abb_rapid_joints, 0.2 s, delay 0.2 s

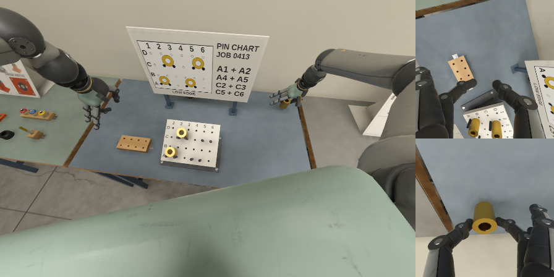R joints 93 59 -124 64 -48 8 28, 611 -581 889, 25 -7 -97, 29 96 1, 37, tips 0 -28 144, 23 85 142, 0 26 146, -23 87 141. L joints 117 51 -115 113 -72 -5 -75, 580 280 1083, 36 4 -93, 67 -70 23, 28, tips 0 23 145, 23 -99 132, 0 -22 146, -23 -103 129. Torso joints 801. Base. Camera 122 -15 1510, 47 -9 -87, -20 -98 0
T_ROB_R: MoveAbsJ [93.1,59.0,-123.8,64.1,-48.0,8.1,27.9], vmax, fine, tool0;
T_ROB_R: g_MoveTo 36.6;
T_ROB_R: Set_thumb [0.0,-28.3,144.1];
T_ROB_R: Set_index [23.0,85.0,141.7];
T_ROB_R: Set_middle [0.0,26.0,145.9];
T_ROB_R: Set_ring [-23.0,87.5,140.6];
T_ROB_L: MoveAbsJ [117.0,51.4,-114.8,112.5,-71.6,-5.2,-74.9], vmax, fine, tool0;
T_ROB_L: g_MoveTo 27.6;
T_ROB_L: Set_thumb [0.0,23.2,144.5];
T_ROB_L: Set_index [23.0,-98.9,132.5];
T_ROB_L: Set_middle [0.0,-22.0,146.2];
T_ROB_L: Set_ring [-23.0,-102.8,128.8];
Set_torso [801.3];
Set_base [0.0,0.0,0.0];

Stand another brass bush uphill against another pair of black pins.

T_ROB_R: MoveAbsJ [100.1,64.9,-123.2,81.6,-52.3,6.7,15.2], vmax, fine, tool0;
T_ROB_R: g_MoveTo 21.7;
T_ROB_R: Set_thumb [0.0,1.7,132.2];
T_ROB_R: Set_index [23.0,78.9,144.4];
T_ROB_R: Set_middle [0.0,-16.6,124.6];
T_ROB_R: Set_ring [-23.0,81.7,144.0];
T_ROB_L: MoveAbsJ [116.9,51.4,-114.8,112.5,-71.6,-5.2,-75.0], vmax, fine, tool0;
T_ROB_L: g_MoveTo 28.4;
T_ROB_L: Set_thumb [0.0,24.0,144.5];
T_ROB_L: Set_index [23.0,-103.2,128.2];
T_ROB_L: Set_middle [0.0,-22.8,146.2];
T_ROB_L: Set_ring [-23.0,-102.9,128.7];
Set_base [-0.2,0.0,0.0];
